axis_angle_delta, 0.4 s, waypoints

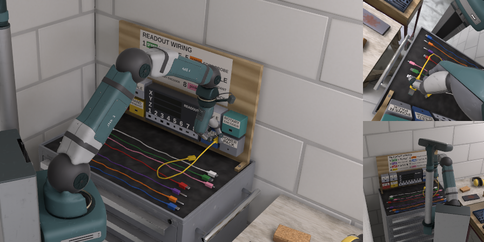R 621 188 151, 59 12 -80, -78 -16 -60, 0, tips 52 46 116, 21 44 118, 5 41 64. Base. Camera -255 -1235 1118, 41 78 -48, 90 -43 6

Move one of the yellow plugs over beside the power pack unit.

position: 0.8 0.6 0.0; rotation: -0.32 0.93 0.19 1.3; thumb: -0.1 0.1 0.0; index: 0.0 0.0 0.0
base: 0.0 0.0 0.0
